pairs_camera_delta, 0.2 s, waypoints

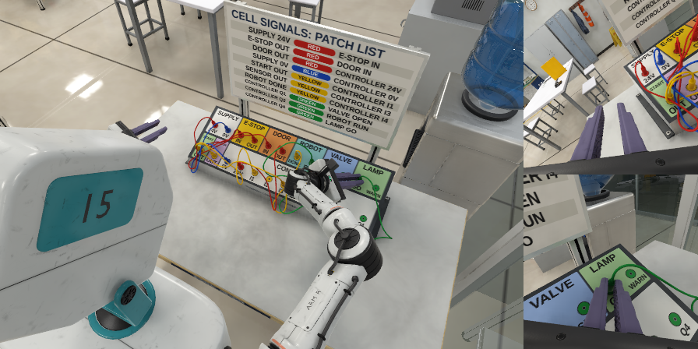R 297 17 1077, 79 -3 62, 32 88 -35, 11. L -338 -156 1143, 44 -44 78, 71 70 0, 23. Base. Camera 981, 0 -62 -79

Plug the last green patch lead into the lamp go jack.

R: position x=-1 y=+0 z=+2 rotation rx=+0.1 ry=-0.8 rz=+0.7 grip=+13 | L: position x=+0 y=+0 z=+1 | base forward=+0 left=+0 turn_left=+0.0
